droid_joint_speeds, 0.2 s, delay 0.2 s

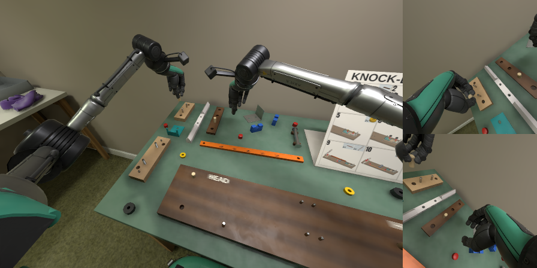R joints 98 10 -87 70 -119 68 -130, 630 68 116, -1 0 -100, 97 25 -1, 27, tips 15 25 125, 21 68 125, 4 68 125, -12 69 122, -28 71 109. L joints 67 45 -36 87 50 -82 20, 637 296 142, 0 1 -100, -100 5 0, 4, tips 15 -38 124, 21 -56 125, 4 -57 125, -12 -52 121, -28 -54 109. Torso joints 229. Base. Head 18 36. Camera 145 27 434, 68 25 -69, 31 -95 -4

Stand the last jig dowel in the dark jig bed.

[-0.11, -0.63, -0.04, -0.89, 0.00, -0.23, -0.20, 0.71, 0.000, 0.000, 0.000, 0.000, 0.000, 0.000, 0.000, 0.000, 0.000, 0.000, 0.000, 0.000, 0.000, 0.000, 0.000, -0.32, 0.56, 0.15, 0.42, 0.32, 0.12, 0.11, 1.00, 0.000, 0.000, 0.000, 0.000, 0.000, 0.000, 0.000, 0.000, 0.000, 0.000, 0.000, 0.000, 0.000, 0.000, 0.000, 0.000, 0.000, 0.000, 0.00, 0.00, 0.00]
